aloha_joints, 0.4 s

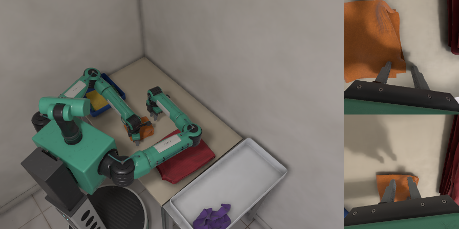R joints 81 24 -90 92 -91 87 86, 577 -53 90, -11 4 -99, -31 -95 0, 30. L joints 86 11 -111 112 -104 74 -121, 411 -31 14, 3 3 -100, -72 -70 -5, 51. Torso joints 640. Base. Camera -300 -748 1543, 52 33 -79, 53 -85 0
[1.495, 0.190, -1.930, 1.955, -1.818, 1.299, -2.119, 0.46, 1.421, 0.421, -1.572, 1.605, -1.597, 1.519, 1.500, 0.27, 0.640, 0.000, 0.000, 0.000]

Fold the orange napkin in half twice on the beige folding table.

[1.485, 0.189, -1.938, 1.944, -1.827, 1.291, -2.125, 0.46, 1.421, 0.420, -1.572, 1.601, -1.596, 1.519, 1.497, 0.27, 0.639, 0.000, 0.000, 0.000]
